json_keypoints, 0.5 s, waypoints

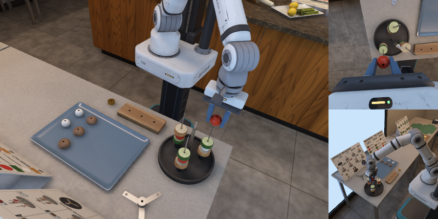R 420 436 213, 0 0 -100, 11 -99 0, 35. Base. Camera 931 534 708, -63 -35 -70, -57 82 10
{"arm": {"points": [419.6, 436.0, 333.5, 416.9, 463.4, 213.5, 422.9, 408.6, 213.4]}, "base": [0.0, 0.0, 0.000]}

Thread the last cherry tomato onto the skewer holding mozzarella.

{"arm": {"points": [419.5, 436.6, 322.6, 417.0, 462.4, 202.6, 422.6, 410.9, 202.6]}, "base": [0.2, 0.0, 0.000]}
